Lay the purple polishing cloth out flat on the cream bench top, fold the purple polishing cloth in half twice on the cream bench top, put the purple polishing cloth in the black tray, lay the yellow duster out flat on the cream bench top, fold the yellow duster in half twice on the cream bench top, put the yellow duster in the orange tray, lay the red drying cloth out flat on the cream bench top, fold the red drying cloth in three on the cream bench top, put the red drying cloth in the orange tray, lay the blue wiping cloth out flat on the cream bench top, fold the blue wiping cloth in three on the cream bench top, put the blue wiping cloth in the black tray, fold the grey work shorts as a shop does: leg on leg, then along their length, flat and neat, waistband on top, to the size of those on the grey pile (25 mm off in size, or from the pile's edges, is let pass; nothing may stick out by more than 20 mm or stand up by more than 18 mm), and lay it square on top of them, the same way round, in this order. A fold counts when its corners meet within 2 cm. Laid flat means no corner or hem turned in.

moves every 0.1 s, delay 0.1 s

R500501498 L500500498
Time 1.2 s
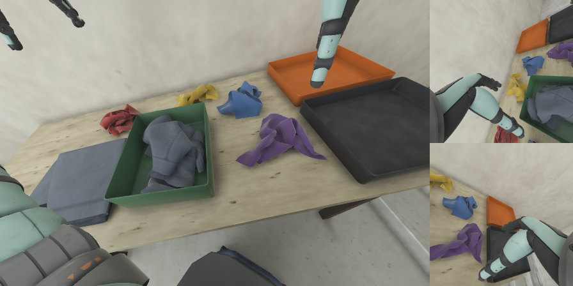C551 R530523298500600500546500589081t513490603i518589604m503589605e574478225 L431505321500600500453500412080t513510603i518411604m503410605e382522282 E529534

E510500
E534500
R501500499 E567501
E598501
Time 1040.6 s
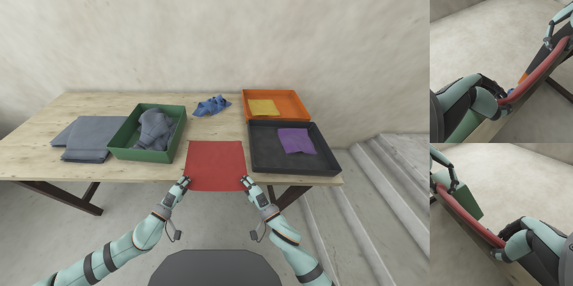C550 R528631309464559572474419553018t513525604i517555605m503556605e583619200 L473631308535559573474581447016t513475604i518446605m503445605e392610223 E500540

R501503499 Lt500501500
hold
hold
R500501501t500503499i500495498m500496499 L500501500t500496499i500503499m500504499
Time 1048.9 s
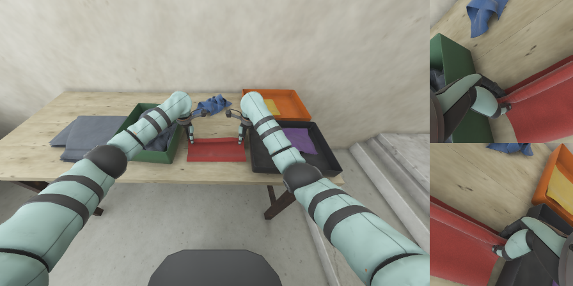C550 R528623356484584447524555580008t513529604i518549605m503552605e558589293 L473623357516584448524446420010t513472604i518450605m503448605e431577298 E500540

hold
hold
R500500499
L500500499
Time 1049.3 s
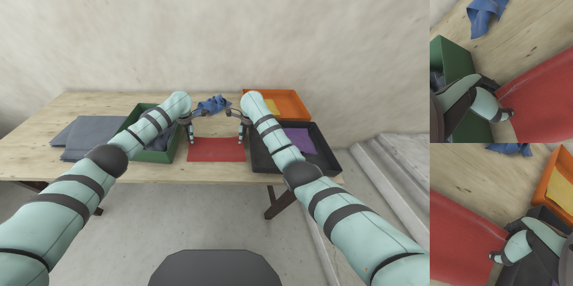C550 R529623356484584448524555580029t512519604i518560606m504561605e558588293 L473623358516584448524446419029t513482604i518440605m503439605e431577298 E500540

R500499500501499500500 L500499500501500500500
R499496501502498500500 L500496500502501501500
R499492503504497499500 L500492501503502501500
R499489505506496498500 L500488504505504501500
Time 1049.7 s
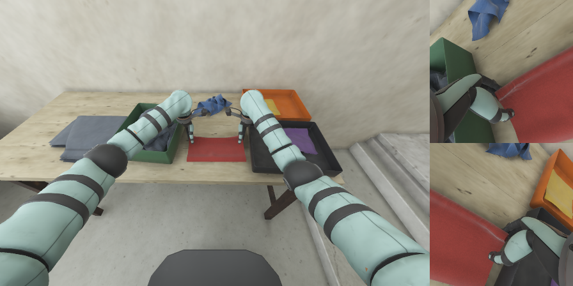C550 R528621357485585449523553582030t512518604i518560606m504561605e558588293 L473622358514585450524448418030t513482604i518440605m503439605e431576298 E500540

R499487505507495498500 L500487505507505502500
R499486503507495499500 L500487504508505502500
R499486501508494499500 L501487500508506501500
R500488496510492499500 L501487495510508501500
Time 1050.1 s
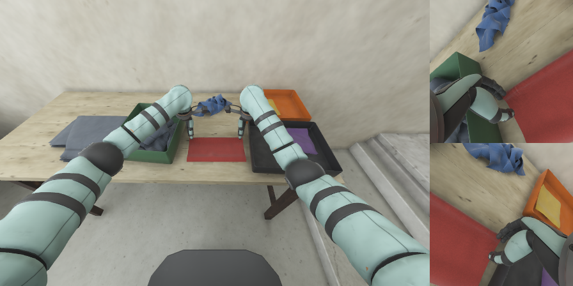C550 R528615360491590458517543589030t512518604i518560606m504561605e559587294 L473616360509590458518457411030t513482604i518440605m503439605e429575298 E500540

R500488492512491499500 L500489492512509501500
R500488491512491499500 L500489490512509501500
R500489491511491499500 L500489490511509501500
R499490491511492499500 L500490491511509501500
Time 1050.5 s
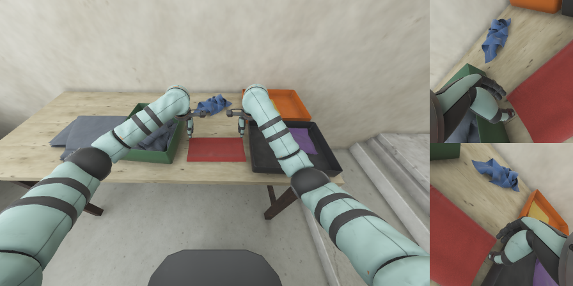C550 R528610358498597474505526596030t512518604i518560606m504561605e564592290 L473610358503597475506475403030t513482604i518440605m503439605e421577296 E500540

R499492491511492499500 L501491492510508501500
R500493493508493499500 L500492493508506500500
R500495495505496500500 L500495495506504500500
L500498497
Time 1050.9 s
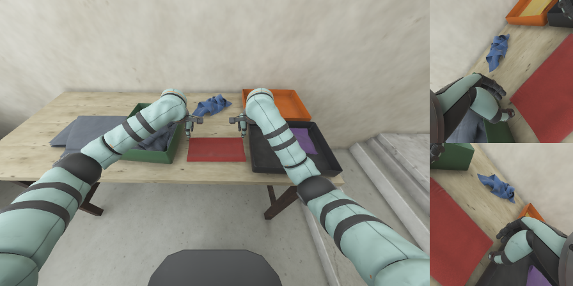C550 R528606355501599488495512599030t512518604i518560606m504561605e569596287 L473606355500599489496489401030t513482604i518440605m503439605e415579293 E500540

hold
R500501499
hold
hold
R500504502499501500500t500498500i500502500m500502500 L500504502499499500500t500502500i500498500m500498500
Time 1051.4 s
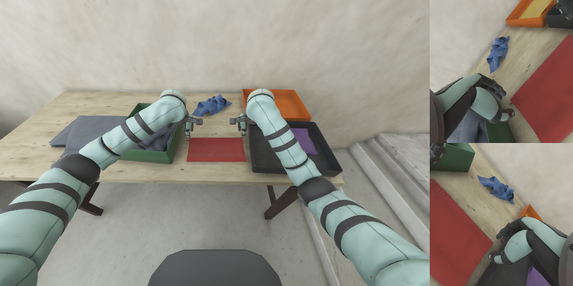C550 R528606355501599489494511599030t512518604i518560606m504561605e570597286 L473606355499599490495490401030t513482604i518440605m503439605e414579292 E500540

R501508505498502500500 L500508505498498500500
R501512508497503500500 L501511507497497500500m500499500
R501516510496504500500 L501514508496496500500
R501517510496505500500 L501515509495495500500
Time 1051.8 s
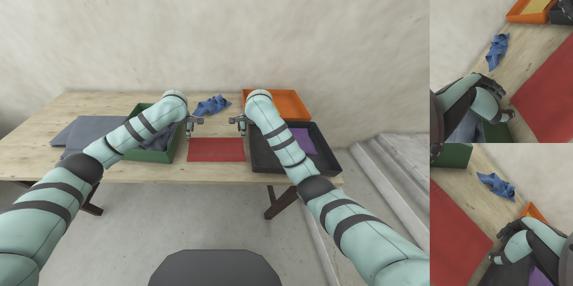C550 R528609357501599486497514599033t512517604i518562606m504562605e569596287 L473609357500599487498487401033t512484604i518438605m503438605e416579293 E500540

R501516510496505500500 L501515510495495500500
R500516511496504500500 L501516510496496500500
R501516510496504500500 L501516509497496500500
R500514507497504500500 L501514507497496500500
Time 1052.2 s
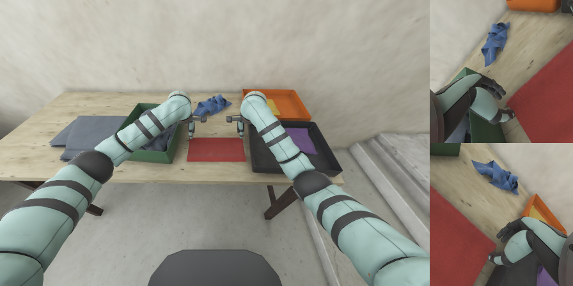C550 R528618363499598478505522597033t512517604i518562606m504563605e565592290 L474617362501598478505478403033t512484604i518438605m503438605e424579295 E500540

R499513504498503500500 L501512504498497500500
R500511502 L500510501
R500508500500501500500 L500508500500500500500
R500508499 L500508500499499500500
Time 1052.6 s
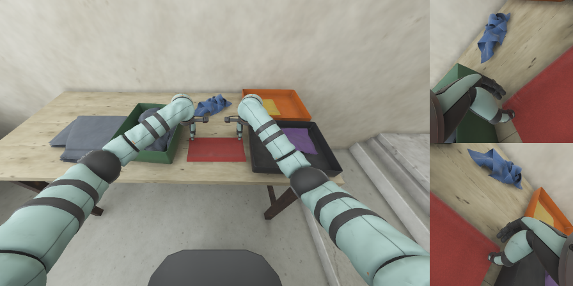C550 R528622365498597475508525596033t512517604i518562606m504563605e564592291 L474621364502597475509475404033t512484604i518438605m503438605e426580295 E500540

R500509500 L500509500
R501508500499501500500 L500507499
R500505499 L500505499
R500502498
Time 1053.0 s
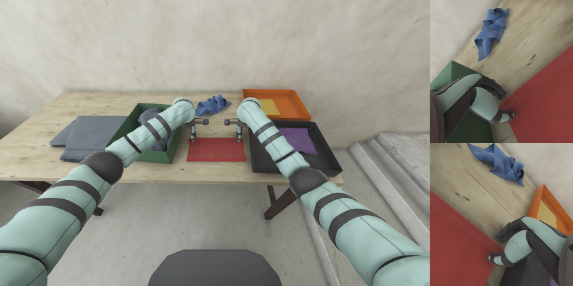C550 R528626365498597474510526596033t512517604i518562606m504563605e563592290 L474625364502597474510474404033t512484604i518438605m503438605e427581295 E500540

R500502498
hold
hold
R500502497t500505500i500494500m500495500 L500501498t500495500i500505500m500505500
R500502496 L499502497
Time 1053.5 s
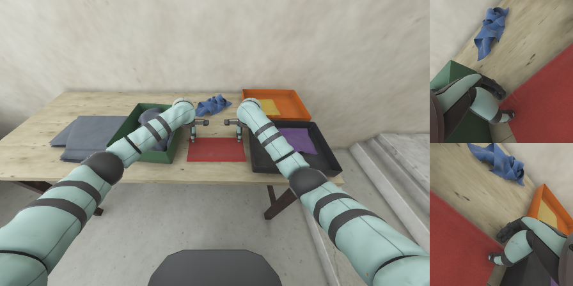C550 R528626365498597474510526596033t512517604i518562606m504563605e563592290 L474625364502597474510474404033t512484604i518438605m503438605e427581295 E500540

R500501495t500505500i500494500m500494500 L499502496i500505500m500505500
R500500495500499501500i500499500m500498500 L500501496500499499500t500496500i500504500m500504500
R500500496t501504499i500496499m500498499 L501501497i500503500
R501499496t501508498i500494498m500497499 L500502497
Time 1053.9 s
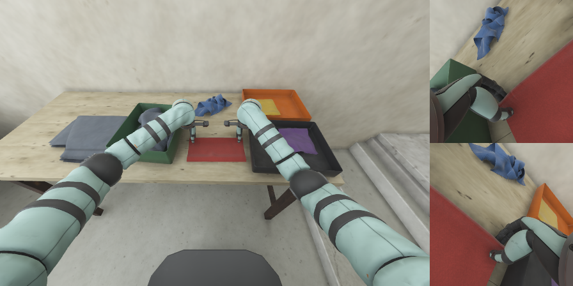C550 R528626363498597474509526596022t512522604i518556606m504557606e564594289 L474626363503597475510474404022t513479604i518443605m503444605e426582294 E500540

R501500497t500499500i500499500m500499500 Lt501494499i500505499m500503499
Rt500501500i500499500m500499500 Lt500501500i500501500m500501500
Rt500504499i500497499m500498499 Lt500497499i500503499m500502499
Rt500499500i500501500m500499500 Lt500501500i500498500m500499500
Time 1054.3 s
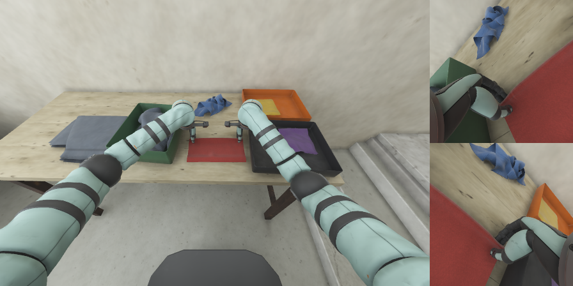C550 R528626363497597474509526596017t513525604i518553605m504555605e564594289 L474626363503597474510474404015t513475604i518447605m503446605e426582294 E500540

Rt500502500i500499500m500499500
R500500498t500501501i500499501m500497501 L501500498t500498501i500503501m500504501
R500499497500501500500m500496501 L501499497i500503501m500504501
R500499497t500502501i500497501m500496501 L500499497t500497500i500505500m500505500
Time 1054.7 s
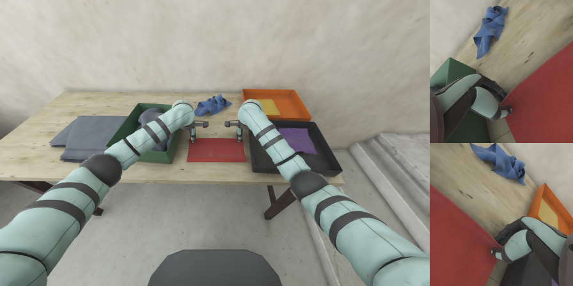C550 R528626362498597474509526596013t513527604i518551605m504553605e564594289 L474626363503597474510474404016t513475604i518447605m503447605e426582294 E500540

R500499497t500501500i500499500m500499500 L500498497i500502499m500501499
R500499497t500507498i499495498m500497498 L500498497500501501500t500494499i500505499m500502499
R499499496t500509498i499494498m500497498 L500498497t500492498i500505498m500503499
Rm500497499 L500498497
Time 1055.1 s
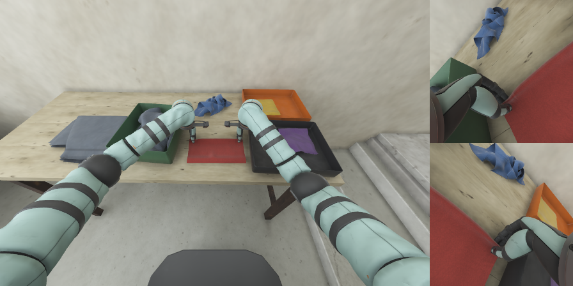C550 R528625362497596474510526596006t513530604i518548605m504550605e565595288 L474625362502597474510474404007t513471604i518451605m503451605e425582294 E500540

R500500498t500504499 Li500503499
hold
Rt500502499 Lm500501500
Rt500501500i500498500 Lt500496499
Ri500497499 Li499503499
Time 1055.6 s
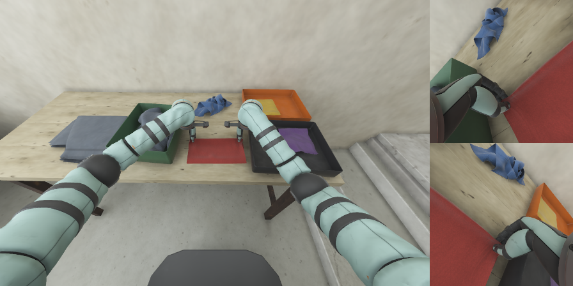C550 R528625361497596474510526596000t513534603i517546605m504547604e565595288 L474625361502597474510474404001t513467603i518454604m503453604e425582294 E500540

Rt501503499i500496499m500499500 Lm500501500
Rt501505499 Li500504499
Lt501496499
Ri500496499m500499500
Ri500495498 Lm500501500
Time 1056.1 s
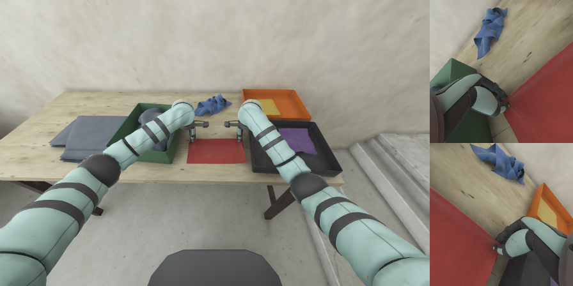C550 R528625361497596474510526596000t513535604i518546605m504546605e565595288 L474625361502597474510474404000t513467603i518454605m503454605e425582294 E500540

Rt500505498m500498500 Li499504499
R500500498i500494498
R500497496 L501497497501500500500t501495498m500501499
R500494493502499499500e505501499 L501493494502501500500i500505498m500502499
R500490491503498499500 L500490491503502500500
R500487490504498500500 L500487490504502500500m500501500
